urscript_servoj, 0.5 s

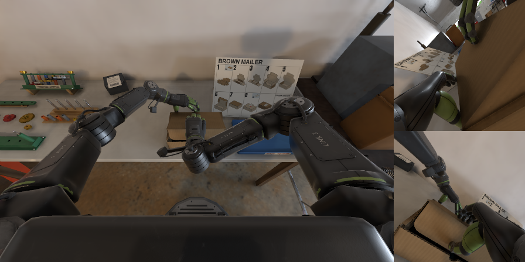R joints 76 12 -110 120 4 -104 111, 434 24 826, 49 2 -87, 87 3 49, 60, tips 15 9 124, 21 84 125, 4 85 125, -13 85 121, -27 87 109. L joints 65 19 -72 43 125 -63 -90, 588 51 758, 6 -33 -94, 1 94 -33, 96, tips 15 12 123, 21 -106 124, 4 -106 125, -12 -107 121, -28 -105 102. Torso joints 342. Base. Head 0 55. Camera 95 1 1299, 57 0 -82, 0 -100 0
servoj([1.3207, 0.2039, -1.9277, 2.0950, 0.0700, -1.8218, 1.9292]) # right
rq_move(95) # right
set_thumb([0.015, 0.009, 0.124]) # right
set_index([0.021, 0.084, 0.125]) # right
set_middle([0.004, 0.085, 0.125]) # right
set_ring([-0.013, 0.085, 0.121]) # right
set_little([-0.027, 0.087, 0.109]) # right
servoj([1.1323, 0.3318, -1.2614, 0.7450, 2.1847, -1.0994, -1.5716]) # left
rq_move(0) # left
set_thumb([0.015, 0.012, 0.123]) # left
set_index([0.021, -0.106, 0.124]) # left
set_middle([0.004, -0.106, 0.125]) # left
set_ring([-0.012, -0.107, 0.121]) # left
set_little([-0.028, -0.105, 0.102]) # left
set_torso([0.342])
set_base([0.000, 0.000, 0.0000])
set_head([0.0015, 0.9601])

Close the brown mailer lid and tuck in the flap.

servoj([1.3112, 0.1995, -1.9505, 2.0865, 0.0315, -1.8297, 1.9408]) # right
rq_move(102) # right
set_thumb([0.015, 0.012, 0.124]) # right
servoj([1.1317, 0.3327, -1.2617, 0.7468, 2.1842, -1.1016, -1.5753]) # left
set_index([0.022, -0.107, 0.124]) # left
set_little([-0.028, -0.105, 0.103]) # left
set_base([0.000, 0.000, -0.0003])
set_head([0.0002, 0.9595])
